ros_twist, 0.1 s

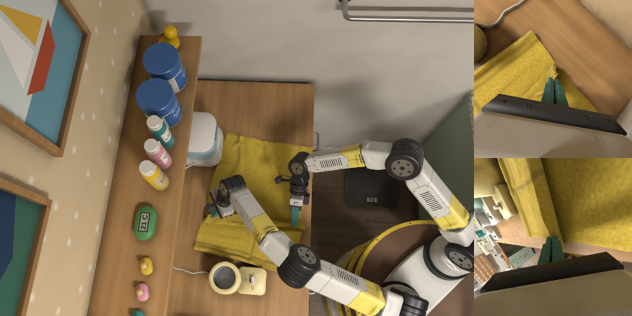R 540 200 933, -46 49 -74, 43 -60 -67, 2. L 775 416 931, 11 39 -91, 96 -27 0, 2. Camera 387 450 2526, 30 -15 -94, -64 -76 -8

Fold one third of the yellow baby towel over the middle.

right_twist: {linear: {x: 0.019, y: -0.024, z: -0.044}, angular: {x: 0.05, y: 0.03, z: 0.00}}
right_gripper: {position: 0.000}
left_twist: {linear: {x: 0.028, y: -0.036, z: -0.036}, angular: {x: -0.01, y: 0.02, z: 0.08}}
left_gripper: {position: 0.000}
